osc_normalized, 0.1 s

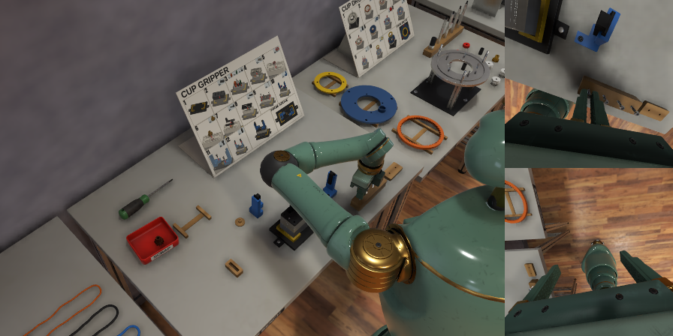R 330 -360 233, 0 0 -100, -77 -64 0, 110. L 418 68 60, 1 0 -100, 65 -76 0, 8. Base. Camera -325 598 1184, 62 -17 -76, -26 -97 0

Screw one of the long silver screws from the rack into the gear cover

[0.000, 0.000, 0.000, 0.000, 0.000, 0.000, -1.00, -0.001, 0.000, 0.037, 0.000, 0.000, 0.000, 0.99, 0.000, 0.000, 0.000]
